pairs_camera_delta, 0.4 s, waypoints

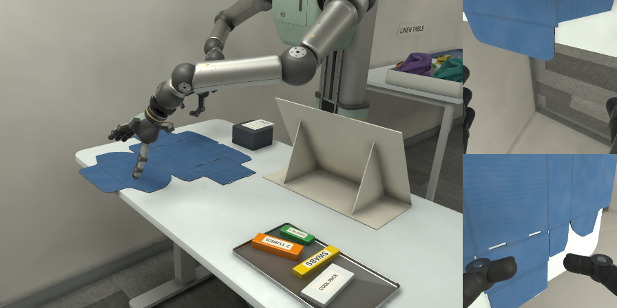R -173 -162 1626, -47 88 -13, -53 -39 -75, 40, tips 0 -29 129, 23 101 130, 0 28 130, -23 101 130. L -300 1 1229, -59 68 43, 47 73 -50, 126, tips 0 75 145, 23 -74 147, 0 -74 147, -23 -74 147. Base. Camera 1361, 2 -92 -38

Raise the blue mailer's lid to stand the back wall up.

R: position x=+3 y=-3 z=+2 rotation rx=-0.1 ry=-0.1 rz=+0.1 grip=+1 thumb thumb_x=+0 thumb_y=+0 thumb_z=+0 index index_x=+0 index_y=+2 index_z=-1 middle middle_x=+0 middle_y=+0 middle_z=+0 ring ring_x=+0 ring_y=+2 ring_z=-1 | L: position x=+3 y=-3 z=+0 rotation rx=-0.2 ry=-0.1 rz=+0.1 thumb thumb_x=+0 thumb_y=+0 thumb_z=+0 index index_x=+0 index_y=+0 index_z=+0 middle middle_x=+0 middle_y=+0 middle_z=+0 ring ring_x=+0 ring_y=+0 ring_z=+1 | base forward=+21 left=+0 turn_left=-3.4
